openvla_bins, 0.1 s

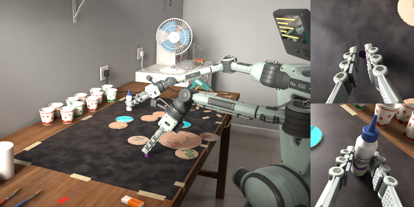R -131 -3 1630, -87 47 -16, -32 -27 91, 28. L -25 156 1118, -56 74 37, 26 -27 93, 13. Camera 508, 2 -96 -29

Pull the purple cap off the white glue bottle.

128 128 128 128 128 128 132 128 128 128 128 128 128 87
